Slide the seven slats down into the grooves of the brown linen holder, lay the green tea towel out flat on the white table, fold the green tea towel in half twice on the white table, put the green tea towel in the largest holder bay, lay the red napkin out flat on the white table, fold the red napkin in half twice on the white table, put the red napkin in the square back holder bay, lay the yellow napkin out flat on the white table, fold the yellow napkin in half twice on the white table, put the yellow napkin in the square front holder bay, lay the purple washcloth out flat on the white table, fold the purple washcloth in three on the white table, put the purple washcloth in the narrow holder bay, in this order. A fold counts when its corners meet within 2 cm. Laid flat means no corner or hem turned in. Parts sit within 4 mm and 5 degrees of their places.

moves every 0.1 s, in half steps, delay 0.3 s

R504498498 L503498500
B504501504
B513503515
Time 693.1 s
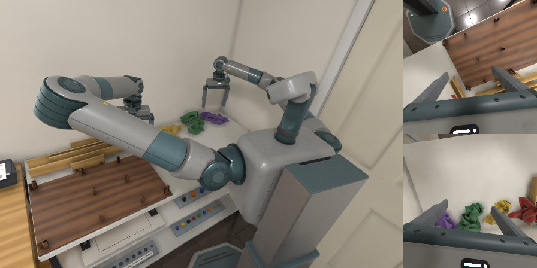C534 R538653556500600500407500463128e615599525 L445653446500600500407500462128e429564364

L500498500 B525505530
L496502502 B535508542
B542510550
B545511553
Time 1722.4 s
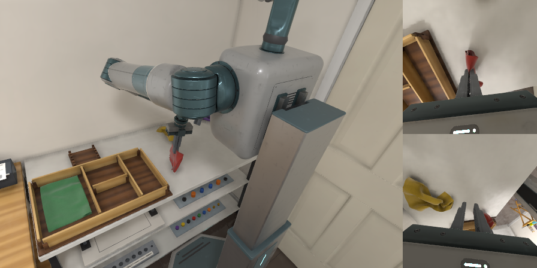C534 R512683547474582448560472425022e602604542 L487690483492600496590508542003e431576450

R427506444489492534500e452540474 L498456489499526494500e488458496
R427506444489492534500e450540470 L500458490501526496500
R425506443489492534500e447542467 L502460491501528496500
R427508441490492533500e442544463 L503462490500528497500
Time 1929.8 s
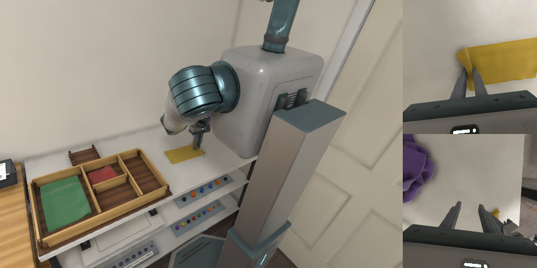C534 R542685576498594466516467407052e601582551 L517715527495600497416494445018e486625453

L485504486
L488504489498498503494
L490502490
L493502492
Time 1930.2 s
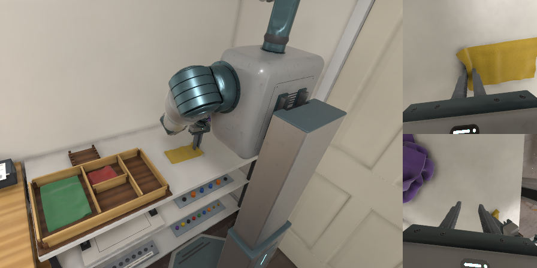C534 R541685576498594466516467407052e601582551 L516715526494600496416493446014e485625453

hold
hold
hold
hold
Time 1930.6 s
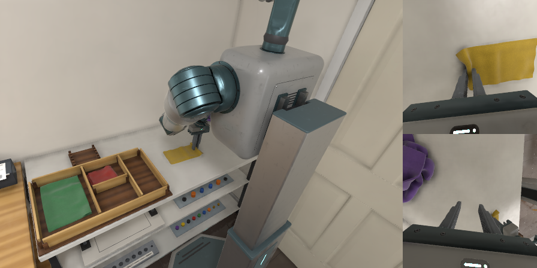C534 R541685576498594466516467407052e601582551 L515715525493600495417492445013e485625453

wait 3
L499504494501500498514
L502502497502500497500
L504502498504500495506
L510502503505502494500
L509500502506502492508
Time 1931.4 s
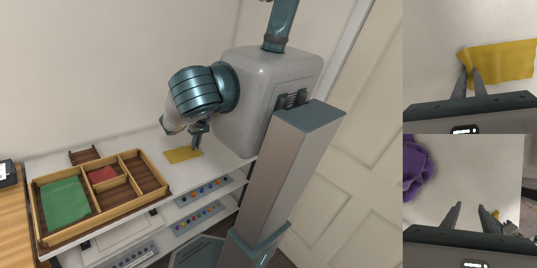C534 R541685576498594466516467407052e601582551 L514715525493600495417491445025e485625453

L510498503
L507492500505500494504
L504486498
L500478497502500497500
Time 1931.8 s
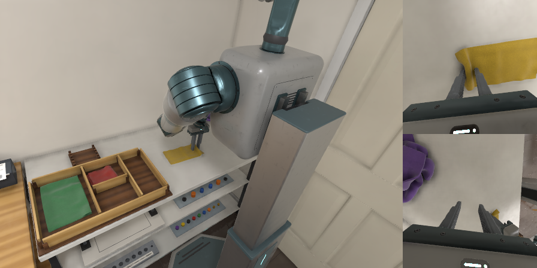C534 R541685576498594466516467407052e601582551 L516715525497600498416496446031e483626451

L498474496
L495472496
L496474495
R500498497 L495476494500500500491
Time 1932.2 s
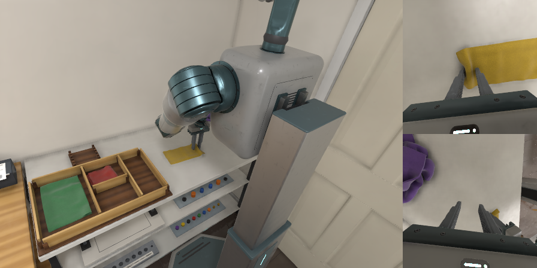C534 R541685576498594466516467407052e601582551 L517713526499600499416499446032e481627450

L492482491
L486488489500500500492
L484494488
L483496487500500500493
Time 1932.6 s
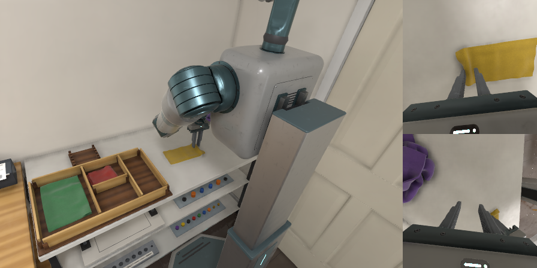C534 R541685576498594466516467407052e601582551 L516709525499600500416499446025e479626450

L483498487
L483498487500500500497
L484500488
L487502487
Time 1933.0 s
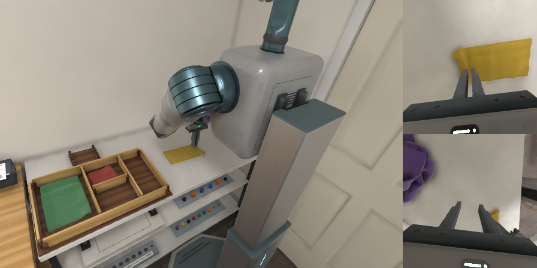C534 R541685576498594466516467407052e601582551 L513708524499600500416499446010e476627448

L490504490
L493508492501500498500
L496512495
L498516496
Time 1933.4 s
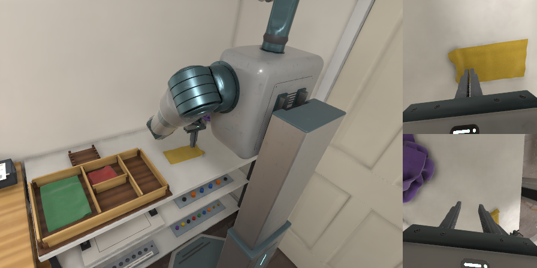C534 R541685576498594466516467407052e601582551 L511708522499600500416499446004e473627447

L498516499501500498500
L500516497e504496505
L498516496e504496505
L498516496501500498500
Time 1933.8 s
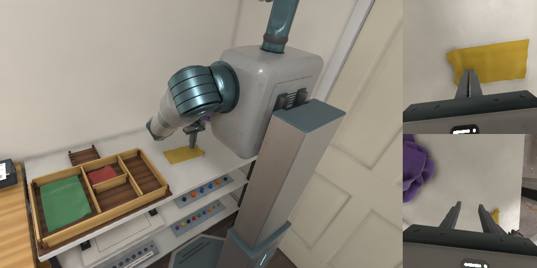C534 R541685576498594466516467407052e601582551 L510711522500600500416500446004e473628446

L498514499
L501514498501500498505
L503510500501500498500
L504506501502500497510
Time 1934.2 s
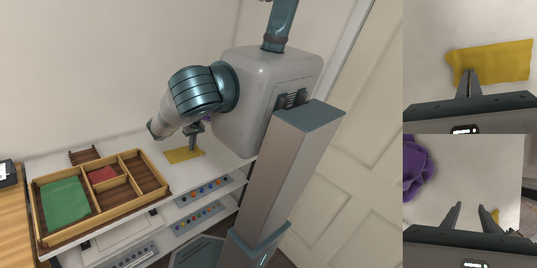C534 R541685576498594466516467407052e601582551 L510714522501600500416501446004e473628446

L507506500
L509506502502500497516
L507506500
L507506500501500498506
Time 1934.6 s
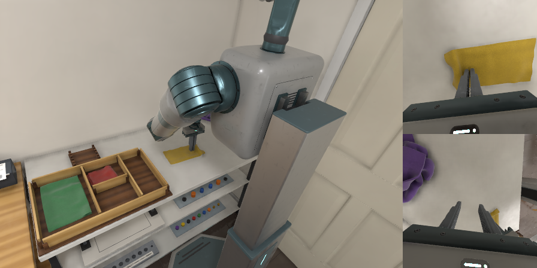C534 R541685576498594466516467407052e601582551 L511715522502600501416502446014e474628446

L509506502
L509508502500500500505
L510508503
L509508502500500500505
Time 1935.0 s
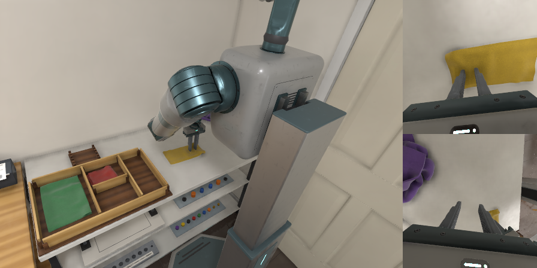C534 R541685576498594466516467407052e601582551 L512715523502600501416502446027e474628446

L509506502500500500500
L507504500
L507500500500500500500
L506496499
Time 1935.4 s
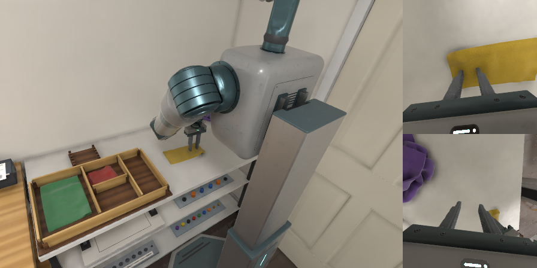C534 R541685576498594466516467407052e601582551 L513715524501600501416501446037e477628447

L504490498
L502484497499500502505
L500480497
L503480500499500502500
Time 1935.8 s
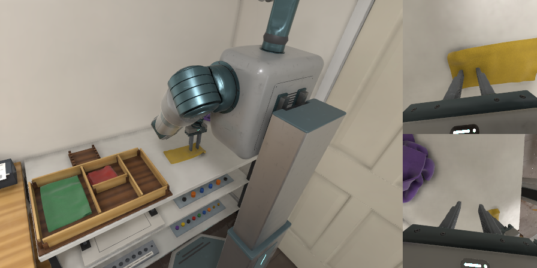C534 R541685576498594466516467407052e601582551 L514715524501600500416501446037e478628448

L509482502499500502500
L515486507498500503500
L522492511
L527496513499500504500
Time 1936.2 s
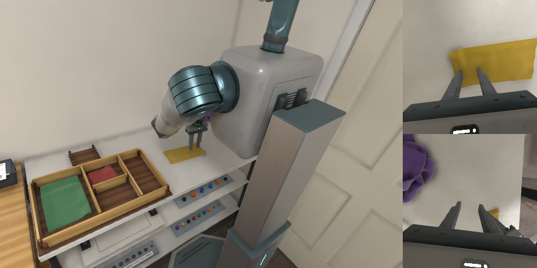C534 R541685576498594466516467407052e601582551 L514712524500600500416500446042e477627449

L531496516
L529496515499500504500
L524496511
L518498506499500502500
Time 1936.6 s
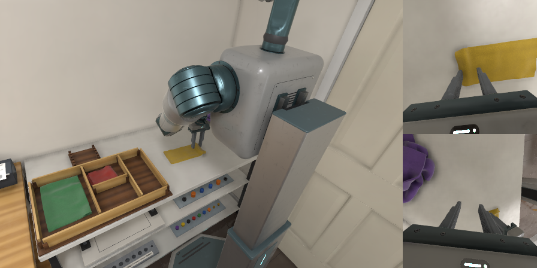C534 R541685576498594466516467407052e601582551 L518711527498600498416498446042e482625452

hold
hold
hold
hold
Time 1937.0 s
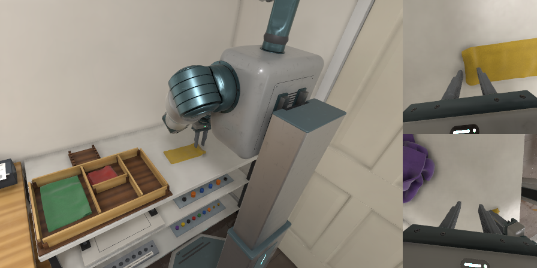C534 R541685576498594466516467407052e601582551 L522711529497600498416496446042e488623455

L500498497500500500505
L498498496500500500506
hold
L495496496501500498505
L494496495
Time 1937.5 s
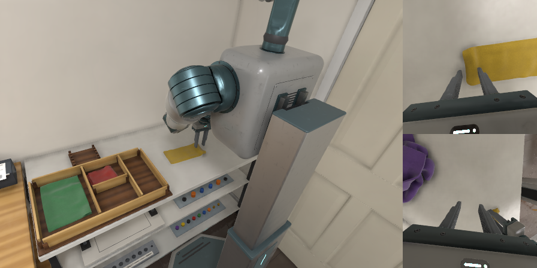C534 R541685576498594466516467407052e601582551 L522711529497600497416496446048e489623455

L495496494501500498503
L495496494
L496498495
L496504495
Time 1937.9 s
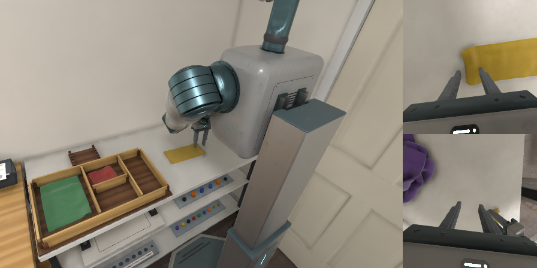C534 R541685576498594466516467407052e601582551 L522711529497600498416496446053e488623455

L498508496
L498510496
L500510497
L499512494
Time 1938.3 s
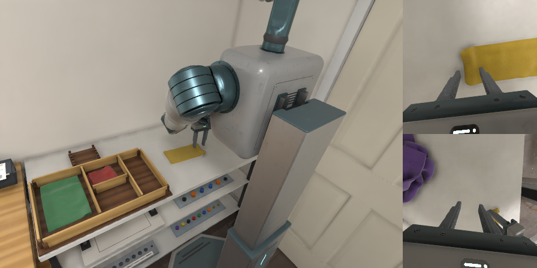C534 R541685576498594466516467407052e601582551 L521711529497600498416497446056e487624454

L501512496
L500510497
L500508497500500500496
L496506495
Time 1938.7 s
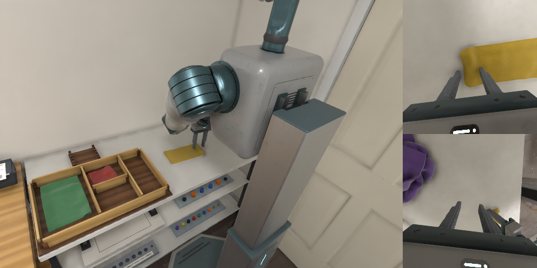C534 R541685576498594466516467407052e601582551 L521714528497600498416497446056e488624454

L496504495500500500494
L495504494
L493502492499500502495
L490502490
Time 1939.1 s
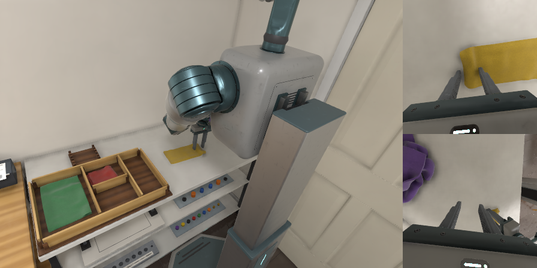C534 R541685576498594466516467407052e601582551 L521715528498600498416497446046e489624454

L488502489499500502495
L487502490
L487502490498498503494
L487502490
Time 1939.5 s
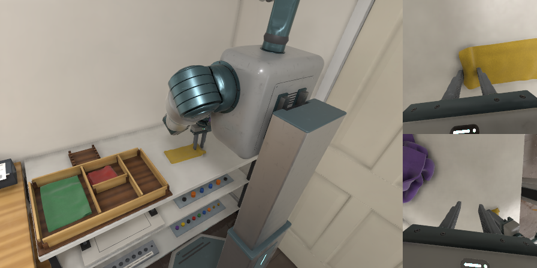C534 R541685576498594466516467407052e601582551 L521715528497600498416497446042e489624454

L489504492499498504496
L487504490
L487502490498500503497
L487504490498500503500
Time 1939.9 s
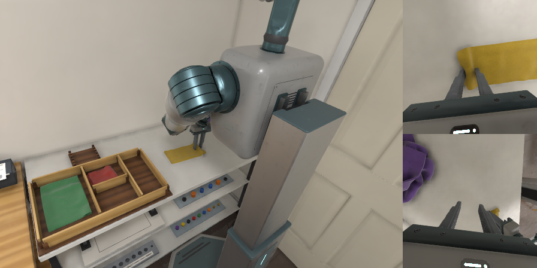C534 R541685576498594466516467407052e601582551 L519715527497600497416495445028e488625453

L489504492
hold
hold
L489504492501500498500
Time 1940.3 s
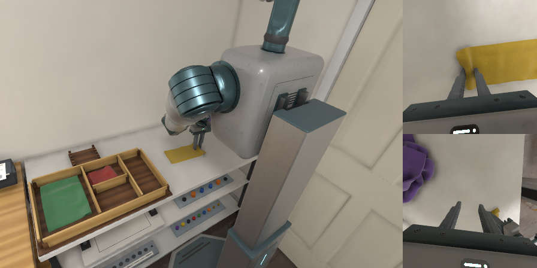C534 R541685576498594466516467407052e601582551 L519715527496600497416495446026e487625453

L489504492505500494497
L489502492509500484500e455514476
L495502494515500477500
L495502494517500471500
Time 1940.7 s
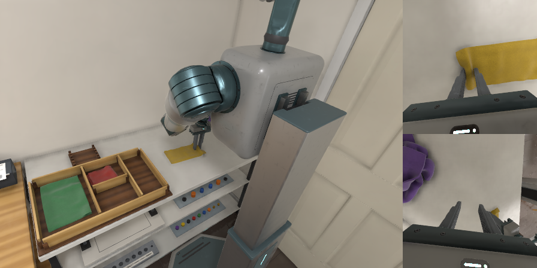C534 R541685576498594466516467407052e601582551 L519715527496600497416495446026e487625453

L495502494520500467497
L495502494521500466500
L496502495521500466500
L496502495520500467500
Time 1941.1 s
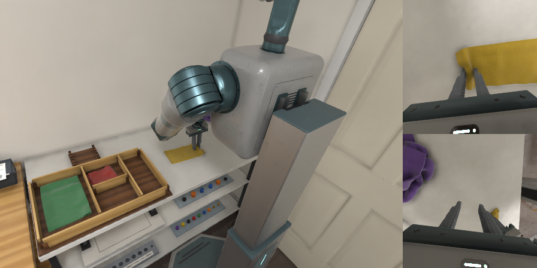C534 R541685576498594466516467407052e601582551 L517714526509599506417511446019e478629447

L496502495519500469500
L496504495519500469500
L496504495519498472497
L495504494518498473500
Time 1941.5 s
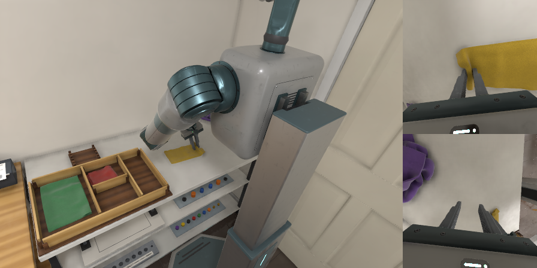C534 R541685576498594466516467407052e601582551 L517713526528595517421533449019e469634437

L496504495515500477500
L496504495513500480500
L496506495509500484497
L495508494
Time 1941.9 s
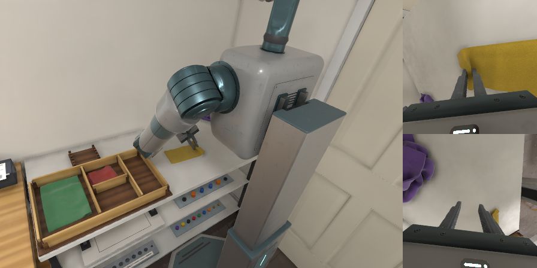C534 R541685576498594466516467407052e601582551 L517712526542587527427550453015e464638428

L495508494504500495497
L495510494502500497500
L495510494502500497495
L493510492501500498504
